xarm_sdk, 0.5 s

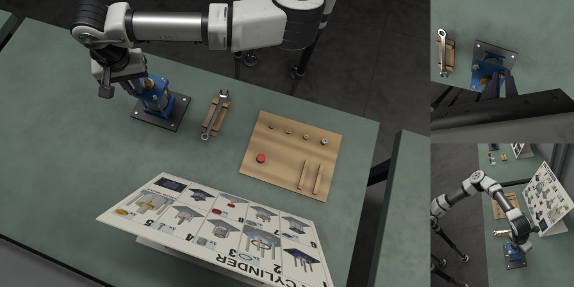R 715 -253 142, 0 0 -100, 50 -86 0, 12. Base. Camera 970 97 747, -29 -16 -94, -35 94 -5
arm.set_servo_cartesian([714.5, -252.5, 141.5, -179.9, 0.0, 30.2])
arm.set_gripper_position(93)
base.move(0.0, 0.0, 0.0)

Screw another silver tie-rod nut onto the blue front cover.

arm.set_servo_cartesian([714.9, -253.0, 141.4, -180.1, -0.2, -32.5])
arm.set_gripper_position(0)
